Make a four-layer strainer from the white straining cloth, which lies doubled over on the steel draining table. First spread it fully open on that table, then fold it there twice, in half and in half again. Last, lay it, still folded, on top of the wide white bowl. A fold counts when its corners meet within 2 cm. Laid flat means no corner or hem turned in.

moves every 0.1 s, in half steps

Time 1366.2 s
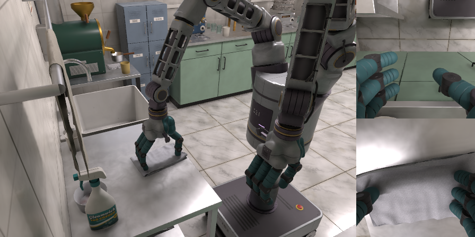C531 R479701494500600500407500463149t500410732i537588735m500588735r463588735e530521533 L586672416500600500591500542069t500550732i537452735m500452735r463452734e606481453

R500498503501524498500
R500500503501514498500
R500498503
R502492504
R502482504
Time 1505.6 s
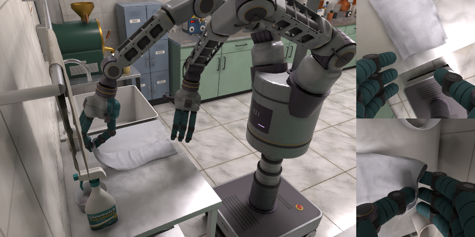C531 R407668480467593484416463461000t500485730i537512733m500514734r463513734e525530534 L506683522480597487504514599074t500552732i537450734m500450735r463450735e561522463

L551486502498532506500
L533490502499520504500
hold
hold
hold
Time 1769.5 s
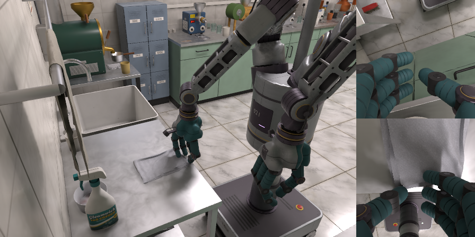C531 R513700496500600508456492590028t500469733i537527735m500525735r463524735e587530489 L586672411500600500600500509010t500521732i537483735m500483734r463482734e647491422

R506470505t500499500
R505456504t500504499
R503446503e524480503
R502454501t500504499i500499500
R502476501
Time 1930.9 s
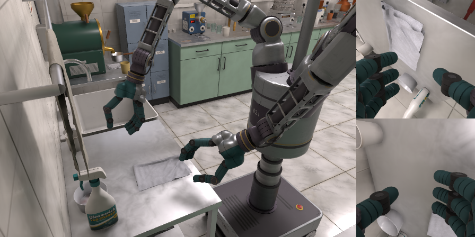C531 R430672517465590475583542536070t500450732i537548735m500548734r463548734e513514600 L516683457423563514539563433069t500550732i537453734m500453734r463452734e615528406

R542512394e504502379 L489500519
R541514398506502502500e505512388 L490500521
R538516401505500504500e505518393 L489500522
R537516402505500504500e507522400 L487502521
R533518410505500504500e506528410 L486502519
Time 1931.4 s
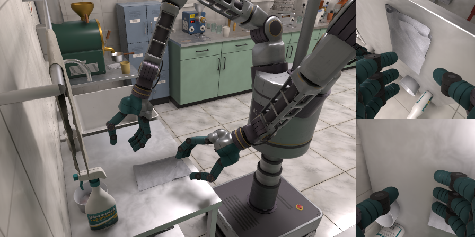C531 R439677490463591479583542537070t500450732i537548735m500548734r463548734e515515573 L513684462423563514539563433069t500550732i537453734m500453734r463452734e609529408

R534518415505500504500 L487502521
R527516426 L489500519
R525516432502500501500 L487500521
R520518443502500501500 L489502519
R519520448 L489504519
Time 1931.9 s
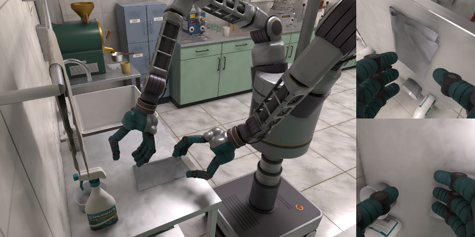C531 R445683472462591483583541538070t500450732i537548735m500548734r463548734e517522556 L509686466424563514540563434069t500550732i537453734m500453734r463452734e603531410

R514518456500500503500 L489502519
R510516464 L489502519
R508518472 L490504521
R504520480 L489504522
R504522483 L486504522
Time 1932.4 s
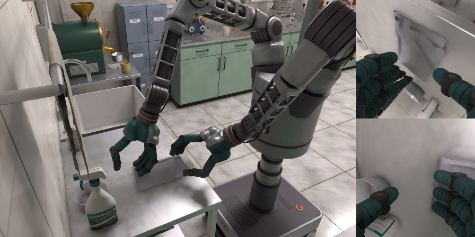C531 R447689463462591484582542539070t500450732i537548735m500548734r463548734e518529547 L506687471423563514540563433069t500550732i537453734m500453734r463452734e598533412

R502522486 L486504519
R504522490 L490504518
R502518491 L493504515
R501512496 L496506510
R502510501 L499506507
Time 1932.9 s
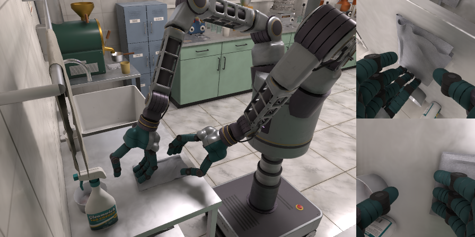C531 R447694460462591483582542539070t500450732i537548735m500548734r463548734e517534543 L504690474424563514540563434069t500550732i537453734m500453734r463452734e593536415

R502508504 L499506504
R502506504 L500506503
R502506504i500501500 L502504504
R500502503 L503502503
hold
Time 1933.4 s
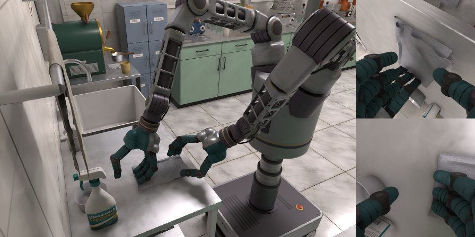C531 R447696460462591483582542539069t500450732i537547735m500547734r463547734e517536543 L504692474423563514540563433069t500550732i537453734m500453734r463452734e592538414

L500498503
R502498501r500501501
Ri500501500
Rm500501501
hold
hold
Rm500501500
hold
Rm500502500r500502501 L500498503
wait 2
Rr500502500
hold
L500498503
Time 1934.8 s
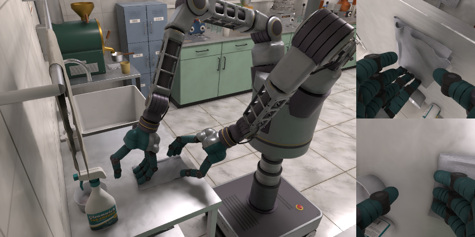C531 R447696460462591483582542539070t500450732i537548735m500548735r463547735e517536543 L503692475424563514540563433069t500550732i537453734m500453734r463452734e592538414

L500502503
Rr500502500 L502506501
Rm500501500 L502504501
L502502501
hold
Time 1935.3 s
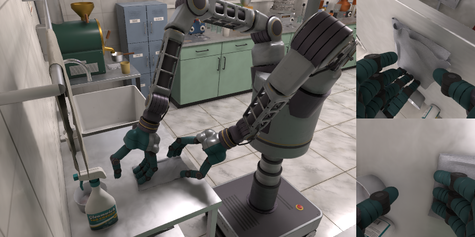C531 R447696460462591483582542539070t500450732i537548735m500548735r463548734e517536543 L503693475423563514539563433069t500550732i537453734m500453734r463452734e592540414

Rr500502501
L500496503
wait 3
Rr500503501 L503498503
L505498504
L506496505
Rr500503500 L506496505
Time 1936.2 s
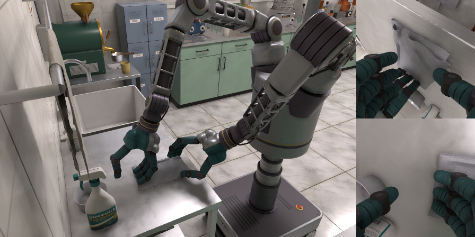C531 R447696460462591483582542539070t500450732i537548735m500548735r463548735e517536543 L504693475423563514540563433069t500550732i537453734m500453734r463452734e592540414

L508496507
L508498507
hold
hold
hold
Rr500502501 L502498501
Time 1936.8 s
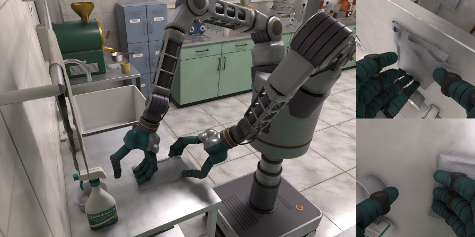C531 R447696460462591483582542538070t500450732i537548735m500548735r463548734e517536543 L505694475423563514540563433069t500550732i537453734m500453734r463452734e592540414

Le504510495
hold
L502498504
L502498504
L505498504t500501500
L506498505
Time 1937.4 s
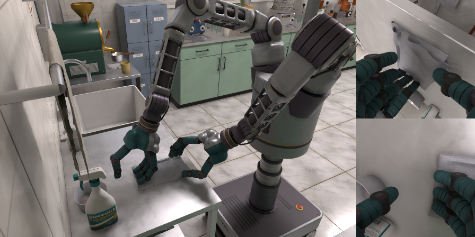C531 R447696460462591483582542539070t500450732i537548735m500548735r463548735e517536543 L505694475423563514540563433069t500550732i537453734m500453734r463452734e592541413

L506498505
L505498507
Rm500501500 L505498507
Rm500501500
Rm500501500 L503496503
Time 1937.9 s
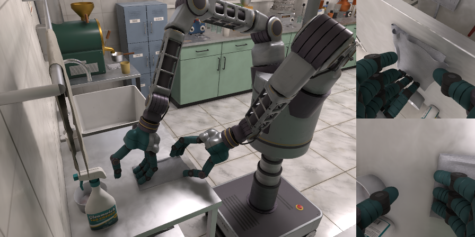C531 R447696460462591483582542539070t500450732i537548735m500548735r463548735e517536543 L506694476423563514540563433069t500550732i537453734m500453734r463452734e592541414

Rm500501500
Rm500499500
Rm500499500
Rm500500501
Rm500501500
hold
L500494503
L500490503t500501501
L500486503
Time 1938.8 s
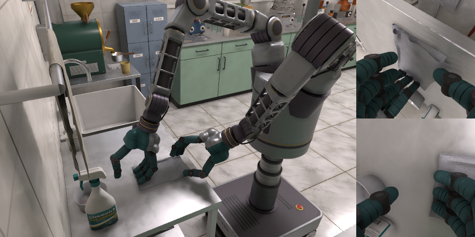C531 R447696460462591483582542539070t500450732i537548735m500548734r463548735e517536543 L507693476423563514540563433070t500551732i537453734m500453734r463452734e592541414

L502484501t500499500
L502480501
R500494503 L503478500t500499499
R500490503 L505478497
R502484501 L509480489
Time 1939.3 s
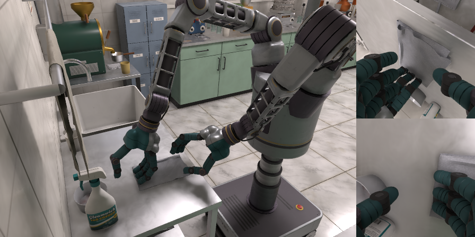C531 R447696460462591483582542539070t500450732i537548735m500548734r463549735e517535543 L507689476424563514540563434069t500550732i537453734m500453734r463452734e594536414

R503478503r500500499 L516484479
R503472503r500499499 L522488469
R503472503 L527496460
R502470501r500499500 L528500455
R499470502 L523504464
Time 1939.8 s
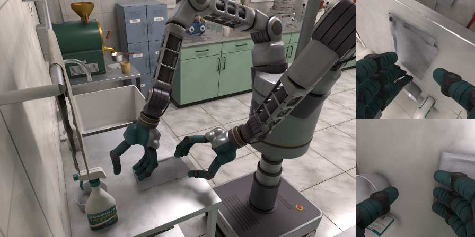C531 R447690460461591483582542539070t500450732i537548735m500548734r463549734e518531545 L512687467424563514540563433069t500550732i537453734m500453734r463452734e603533410

R500472503 L515502476
R502484504 L506500490
hold
hold
hold
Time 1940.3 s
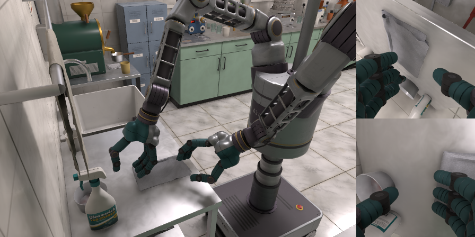C531 R447687460461591483582542539070t500450732i537548735m500548734r463548734e518529546 L514688463423563514539563434069t500550732i537453734m500453734r463452734e606533408

R502496501
hold
R496490523
R484482558497500500500
R475474587496498499500
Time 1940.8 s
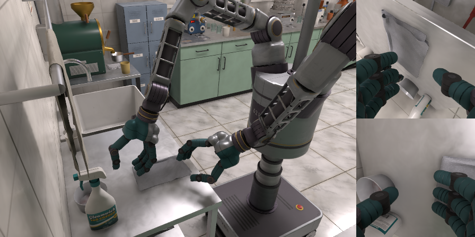C531 R446685464461590483582543538070t500450732i537548735m500548734r463548734e518527549 L514688463423563514539563434069t500550732i537453734m500453734r463452734e606533408

R474472597494498498500
R473472598495500496500e481476576
R473474596
R474474591497500497500
R474474591495500496500
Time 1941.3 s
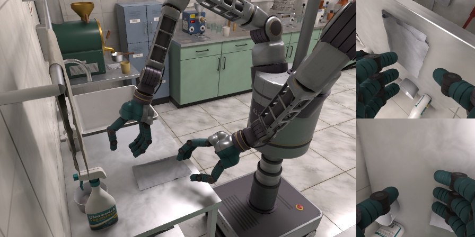C531 R439679488462590479582543537070t500450732i537548735m500548734r463548734e515517568 L514688463423563514540563433069t500550732i537453734m500453734r463452734e606533408

R474474594
R474474594497500497500
R474474594497500497500
R473474593497500497500
R473474593495500496500
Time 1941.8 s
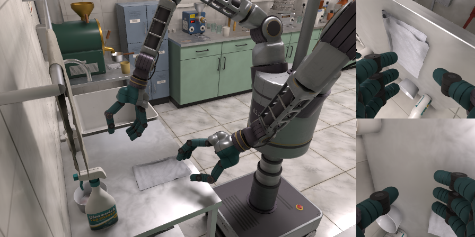C531 R432672512464590476583543536070t500450732i537548735m500548734r463548734e514512592 L514688463424563514539563433069t500550732i537453734m500453734r463452734e606533408

R474474591
R478478574497500497500
R491490537
hold
R504498495
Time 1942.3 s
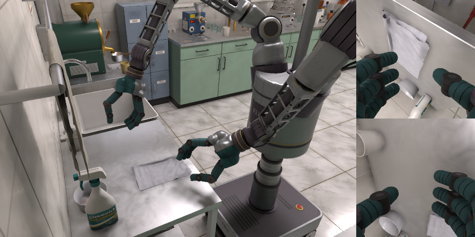C531 R427669527466590474584542535070t500450732i537548735m500548734r463548734e514514609 L514688463424563514540563433069t500550732i537453734m500453734r463452734e606533408

R503496497 L503498500e500506497
Le504506495
R502496501
hold
L503496503498504493500t500495500i500505500m500505500r500505500
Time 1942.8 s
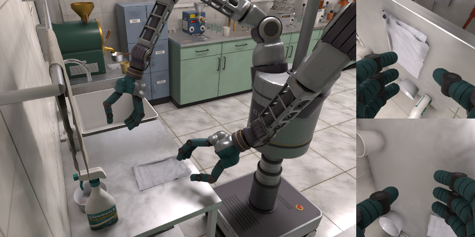C531 R427669527466590474584542535070t500450732i537548735m500548734r463548734e514513608 L514688463424563514540563433069t500550732i537453734m500453734r463452734e607534408

L505494510494514482500t500490500i500511500m500511500r500511500
L505492512491520474500t500498500i500501500m500501500r500501500
L507494517491522468500t500495500i500502500m500502500r500502500
L508494518492522467500i500503500m500503500r500503500
L507494517492522467500t500496500i500505500m500505500r500505500
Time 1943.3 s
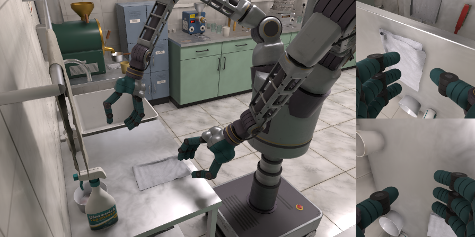C531 R427669526466590474584542535070t500450732i537548735m500548734r463548734e514513608 L516689467442578521540550423056t500543731i537459734m500459734r463458734e602518418

L505494515491522468500t500496500i500504500m500504500r500505500
L504496517489522467500t500499500i500499500m500499500r500501500
L503496518489522467500t500496500i500501500m500501500r500501500
L503498521489522467500t500500501i500500501m500500501
L503500521491522468500t500498500i500502500m500502500r500501500
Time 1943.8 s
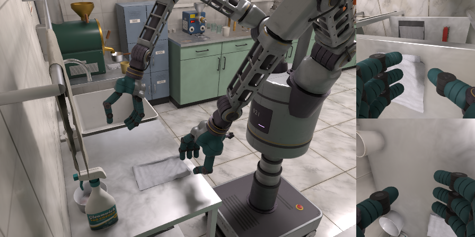C531 R427669527466590474584542535070t500450732i537548735m500548734r463548734e514513608 L518689471471593524534533412049t500539732i537462734m500462734r463462734e592508433

L502504523489520470500t500500501
L500504521490520472500
L499504523491518477500
L499504520491514479500
L499506520493512483500t500500499
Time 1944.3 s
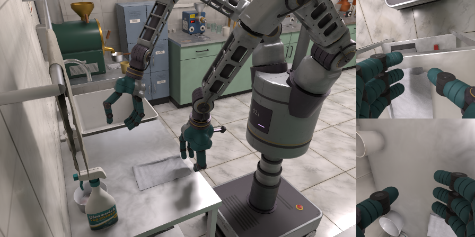C531 R427669527466590474584542535070t500450732i537548735m500548734r463548734e514513608 L519691477497598520524520405048t500539732i537463734m500463734r463463734e579510445

L496506520495510488500
L496506517497506492500
L493508518498502496500
L493510518501500498500
L489514519
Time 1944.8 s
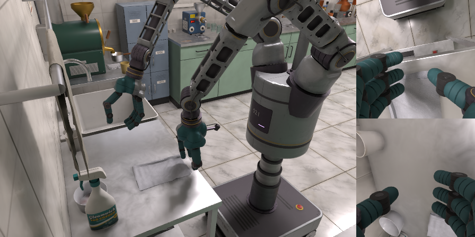C531 R427669527466590474584542535070t500450732i537548735m500548734r463548734e514513608 L517694482506598518521516404048t500539732i537463734m500463734r463463734e573514450

L488514516503500503500
L490512515
L494508510
L496502507502500501500
hold
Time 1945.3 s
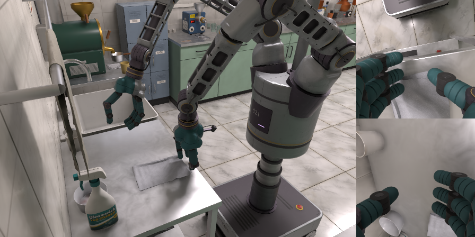C531 R427669527466590474584542535070t500450732i537548735m500548734r463548734e514513608 L514697485505598519521518404048t500539732i537463734m500463734r463463734e570518450

hold
L503498500
hold
hold
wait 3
L504496495
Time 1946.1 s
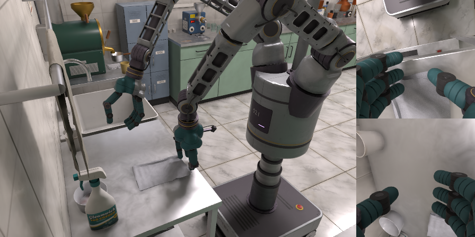C531 R427669527466590474584542535070t500450732i537548735m500548734r463548734e514513608 L514697485505598520521518404048t500539732i537463734m500463734r463463734e570518450

hold
hold
hold
L502504501496502499500
L500512500491502498500
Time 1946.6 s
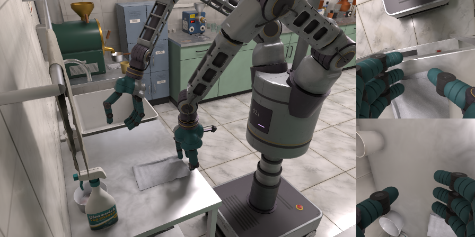C531 R427669527466590474584542535070t500450732i537548735m500548734r463548734e514513608 L514697485505598519520517404048t500539732i537463734m500463734r463463734e569518451

L499514502490500499500
L499510502492498501500
L500504500493500499500
L501502498
L501502498497500500500t500501501
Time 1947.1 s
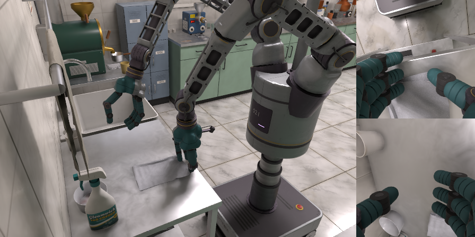C531 R427669527466590474584542535070t500450732i537548735m500548734r463548734e514513608 L514700485506599512521511403047t500539731i537463734m500463734r463463734e565518458

L503502500
L503502500
hold
hold
L502502501t500505501i500499500m500499500r500499500
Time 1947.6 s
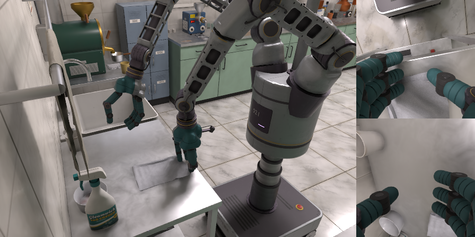C531 R427669527466590474584542535070t500450732i537548735m500548734r463548734e514513608 L514700485506599511521510403046t500538731i537463734m500463734r463463734e564518460

L502502504t500507501i500497500m500497500r500497500
L502502504500500500500t500508501
L502502504
Lt500506501
hold
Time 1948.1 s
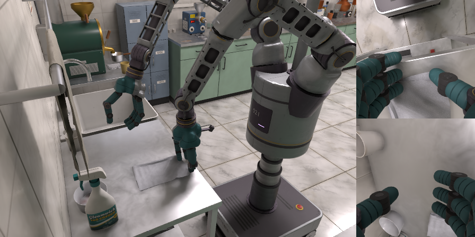C531 R427669527466590474584542535070t500450732i537548735m500548734r463548734e514513608 L513700486507599510521509403054t500543732i537460734m500460734r463461734e564517462

hold
L503502500t500507501i500498500m500497500r500497500
L502502504500500500500t500508501i500496500m500496500r500496500
Lt500510501i500496500m500496500r500496500
L502502504
hold
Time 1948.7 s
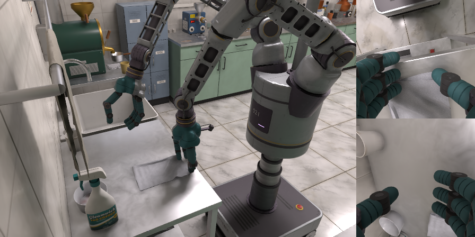C531 R427669527466590474584542535070t500450732i537548735m500548734r463548734e514513608 L513700487507599509521508403064t500549732i537456735m500456735r463457734e563517463

hold
Lt500503501
Lt500497500i500502500m500502500r500501500
Lt500494499i500503499m500503499r500503499
Lr500503500
Lt500495499i500503500m500503500
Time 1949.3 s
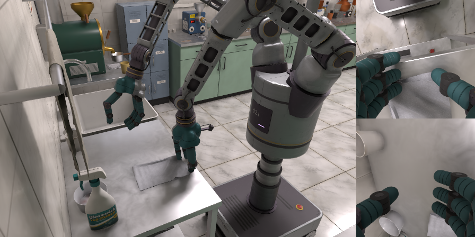C531 R427669527466590474584542535070t500450732i537548735m500548734r463548734e514513608 L513701487507599509521508403059t500546731i537458734m500458734r463458734e563517463

Lt500498500
hold
Lt500500501r500501500
Lt500501501
L504498498
L507494498r500501500
L507490498
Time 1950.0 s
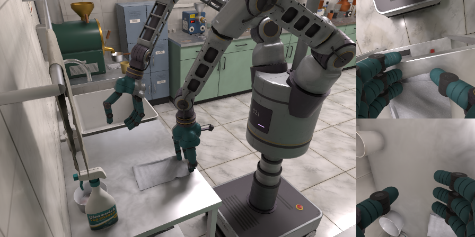C531 R427669527466590474584542535070t500450732i537548735m500548734r463548734e514513608 L513700486507599510521508403056t500545731i537460734m500460734r463460734e563517463

L506486500
L504480501
L506474502t500502500i500495500m500496500r500496500
L506468502
L509466502i500496500m500496500
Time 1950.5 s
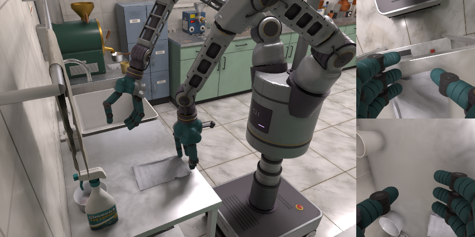C531 R427669527466590474584542535070t500450732i537548735m500548734r463548734e514513608 L514695487506599510521509403060t500546732i537457734m500457734r463457734e566513462

L509466502
L509470502
L507482501
L504492498
hold
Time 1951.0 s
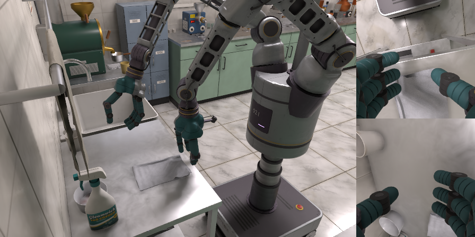C531 R427669527466590474584542535070t500450732i537548735m500548734r463548734e514513608 L516690487506599510521508403062t500547732i537456734m500456734r463456734e569509462

hold
L501492490505490512500t500504500i500497500m500497500r500496500
L500488482509482526500
L504484477511478533500i500497500m500497500
R504494498 L504486480512478535500
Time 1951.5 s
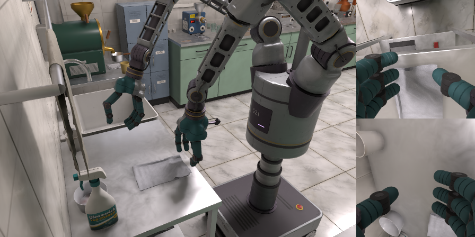C531 R427669527466590474584542535070t500450732i537548735m500548734r463548734e514513608 L514689485491599514529517406068t500550732i537453734m500453734r463453734e575504457

R503496500 L501488480511480533500
L501490480512480532500
R503498500 L499490483512480532500
L500494482512480532500
L499494483512480532500
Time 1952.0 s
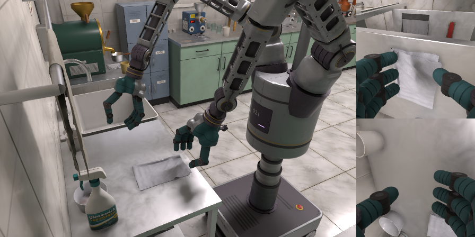C531 R427669527466590474584542535070t500450732i537548735m500548734r463548734e514513608 L512686480460590519539536415070t500550732i537452734m500452734r463452734e583503447

L499494483512478532500e519544432
L497496485511480533500
L499498486511480533500
L499500489510482528500
L496498489510486525500
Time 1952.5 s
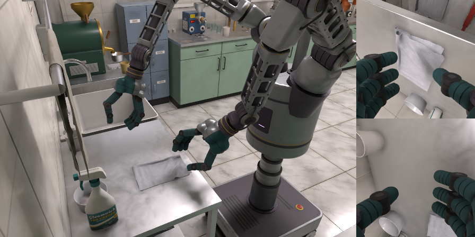C531 R427669527466590474584542535070t500450732i537548735m500548734r463548734e514513608 L510685476434573516542554427070t500550732i537452734m500452734r463452734e586515433

L494498492507488522500
L497498492506490518500
R503496500 L497498495504494511500
L497500497502498507500
L494502500502498504500
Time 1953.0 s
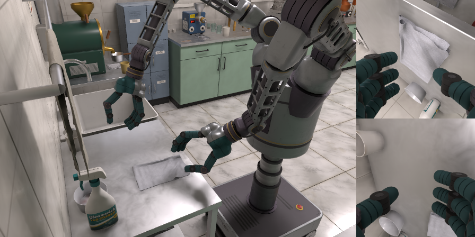C531 R427669527466590474584542535070t500450732i537548735m500548734r463548734e514513608 L508685474424564514540562433070t500550732i537452734m500452734r463452734e587524426

L495508503
L493512505
L493516505
L495516503
L497516503
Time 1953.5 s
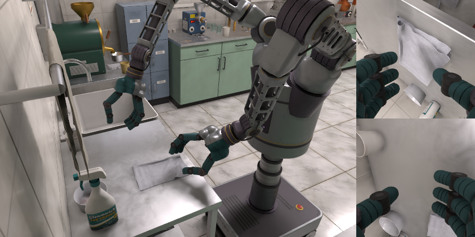C531 R427669527466590474584542535070t500450732i537548735m500548734r463548734e514513608 L506689474424563514540563434070t500550732i537452734m500452734r463452734e584529425

L502512504
L504508501
L504506501
L503504500
hold
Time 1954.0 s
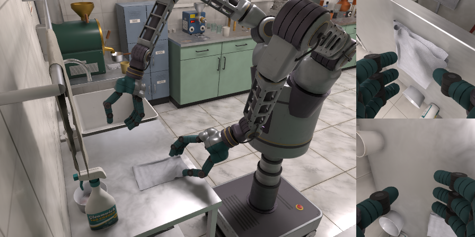C531 R427669527466590474584542535070t500450732i537548735m500548734r463548734e514513608 L506692475424563514540563434070t500550732i537452734m500452734r463452734e582533425

hold
hold
L503500503
L506502505
L509502505
L510500504
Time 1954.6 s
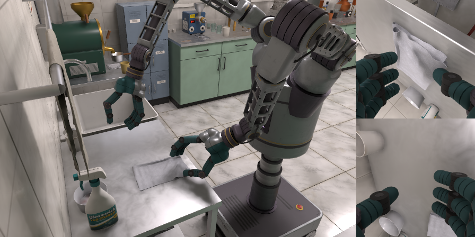C531 R427669527466590474584542535070t500450732i537548735m500548734r463548734e514513608 L507693476424563514540563434070t500550732i537452734m500452734r463452734e582533425

L510498504
L512498505
L513498506
L513498506
L513498506
